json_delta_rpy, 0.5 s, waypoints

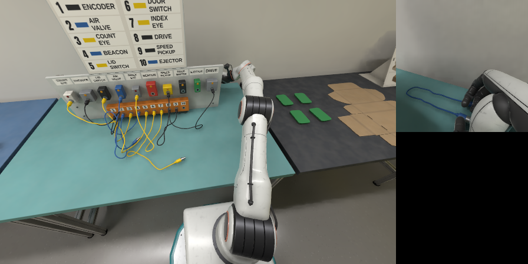R 840 5 869, -16 67 -72, 96 27 4, 12, tips 24 43 154, 25 90 156, 9 62 105, -14 57 94, -30 56 84. Base. Head -8 49. Camera 20 145 1410, 65 -9 -75, -14 -99 0

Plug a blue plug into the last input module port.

{"arm": {"position": {"x": -0.3, "y": 3.7, "z": -6.8}, "rotation": {"roll": 0.0, "pitch": 0.1, "yaw": 0.5}, "thumb": {"thumb_x": 0.1, "thumb_y": 0.1, "thumb_z": 0.0}, "index": {"index_x": -0.4, "index_y": -0.4, "index_z": -0.2}, "middle": {"middle_x": 0.0, "middle_y": 0.1, "middle_z": 0.2}, "little": {"little_x": -0.5, "little_y": -0.2, "little_z": 0.2}}, "base": {"forward": 0.1, "left": 0.0, "turn_left": 0.0}, "head": {"pan": 0.1, "tilt": 0.0}}
